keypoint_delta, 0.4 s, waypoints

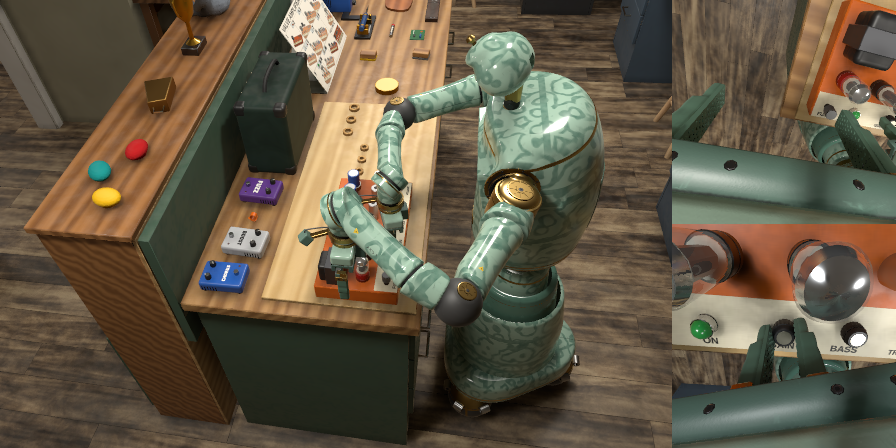R 51 1188 1047, 0 100 0, -13 0 99, 21. L -56 1036 813, 0 100 0, 18 0 98, 110. Base. Camera 2079, -6 73 68, 100 8 0

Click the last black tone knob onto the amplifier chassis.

R499506500499500512502500489 L500500500 B500500500
